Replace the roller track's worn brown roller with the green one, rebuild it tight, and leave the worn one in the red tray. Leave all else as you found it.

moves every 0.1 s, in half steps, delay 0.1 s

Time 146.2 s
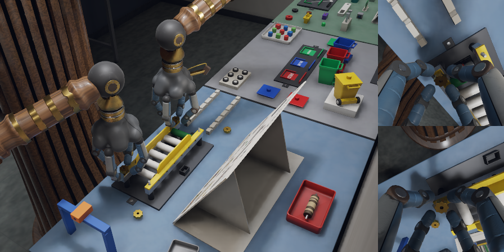C539 R451686437500600499600500498037t500471679i528500679m500528679r472500679e362629387 L486686491500600500599500486037t500528679i529500679m500471679r472499678e554576559

R500498502502392500500 L498500502500392500500
R498498500500392500500e557424415 L498498502500392500500
R498498500500392500500 L498500502500392498500
R498498502502394500500 L498500500500394498500
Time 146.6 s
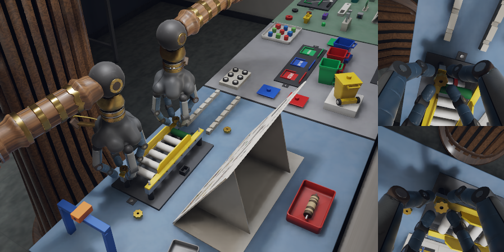C539 R451686437500600499568500573037t500471679i528500679m499528679r472500679e375613367 L486686491500600500577500564037t500528679i528500679m500472679r472500678e543596576

R498498502502394500500 L498500500500394498500e425594557
R496500503500392500500 L498500500500392498500
R498500500500392502500e581414456 L498500500500392498500
R500500500500392502500 L498500500502392498500
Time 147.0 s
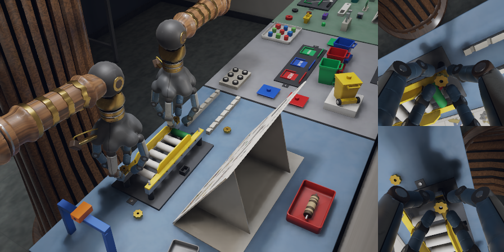C539 R451686437500600499492501600037t500471679i528500679m500528679r472500679e393593355 L486686491500600500504500600036t500528679i528500679m500472679r472500678e525616588

R498498500502392500500 L498500500500392498500
R498498500502392500500 L498500502500392498500
R498498500500394500500 L496500503500394500500
R498498500500394500500 L496500501500394500500e395564503
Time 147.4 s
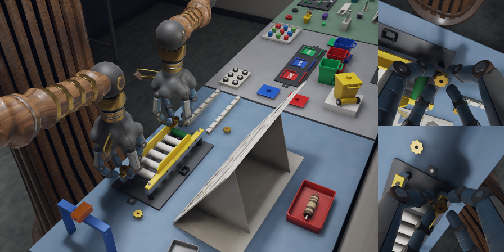C539 R452686437501600499421501561037t500471679i528500679m500528679r473498678e414573351 L486686491499600500428500570036t500528679i528500679m500472679r472500678e503631593

R496500503500392502500 L498500500502392498500
R498500502500392502500 L498498500502392498500
R500500500500392500500 L498500500502392500500
R500498500500396500500e586422538 L498500500500396500500e417532485
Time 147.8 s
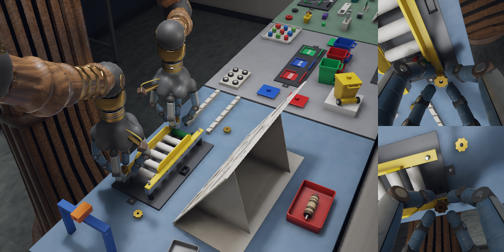C539 R451687437501600500402501481037t500471679i528500679m500528679r472500679e435554357 L486686491499600500400499493036t500528679i528500679m500472679r472500678e482642592

R498498500500402500500e574434540 L498500500500404498500
R496498501500406502500t500505500i496500500m500496500r504500500e544462528 L498498502502406498500t500495500i496500500m500505500r503500501
R498498502500408502500t500505500r505500500e513484506 L498498502502406500500t500494500i495500500r504500501
R498498500500414500500t500506500i495500500m500495500e502496502 L496500501500414500500t500494500i495500500m500506500r505500500
